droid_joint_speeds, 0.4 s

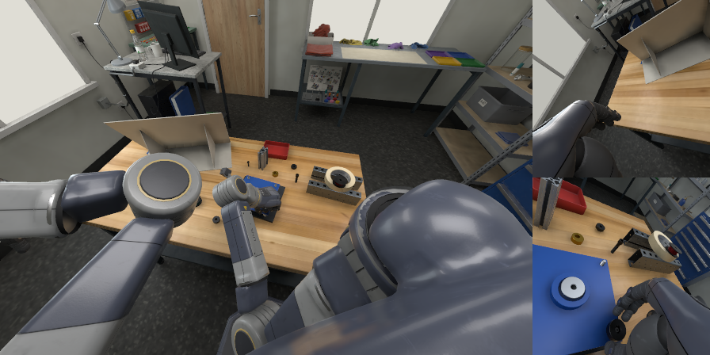R joints 102 -38 -103 104 -75 -95 66, 399 -207 865, 0 -1 -100, 9 -100 1, 33, tips 15 22 125, 24 70 126, 7 71 126, -10 40 66, -21 39 60. L joints -38 95 64 110 -69 -100 -66, 468 275 1120, 0 0 -100, -100 -1 0, 96, tips 15 12 123, 21 -106 124, 4 -106 125, -13 -107 122, -28 -104 102. Torso joints 581. Base. Head -30 50. Camera 101 -38 1438, 56 -32 -76, -50 -87 0

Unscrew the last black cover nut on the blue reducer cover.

[0.00, 0.00, 0.00, 0.00, 0.00, 0.00, 0.00, 0.79, 0.002, 0.019, 0.000, 0.000, -0.015, 0.000, 0.000, -0.015, 0.000, 0.000, 0.000, 0.000, 0.000, 0.000, 0.000, 0.00, 0.00, 0.00, 0.00, 0.00, 0.00, 0.00, 0.00, 0.000, 0.000, 0.000, 0.000, 0.000, 0.000, 0.000, 0.000, 0.000, 0.000, 0.000, 0.000, 0.000, 0.000, 0.000, 0.000, 0.000, 0.000, 0.000, 0.00, 0.00]
